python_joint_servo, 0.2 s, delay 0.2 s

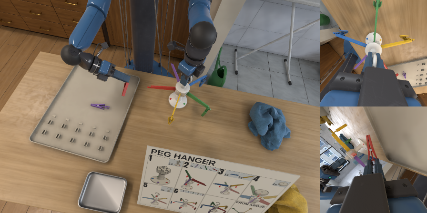R joints 30 -8 92 55 -98 12, 391 -185 911, 23 80 -55, -54 -36 -76, 10. L joints -23 17 94 0 -111 55, 496 40 988, 0 0 -100, 53 -85 0, 11. Torso joints 806. Camera 852 -205 1556, -41 19 -89, 24 97 9
right.servo_j([0.519, -0.137, 1.598, 0.959, -1.710, 0.209])
right.gripper.move(0.010)
left.servo_j([-0.398, 0.296, 1.635, 0.002, -1.931, 0.958])
left.gripper.move(0.011)
torso.move(0.806)

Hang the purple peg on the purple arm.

right.servo_j([0.518, -0.045, 1.366, 1.216, -1.719, 0.734])
right.gripper.move(0.000)
left.servo_j([-0.398, 0.296, 1.637, 0.002, -1.933, 0.958])
left.gripper.move(0.000)
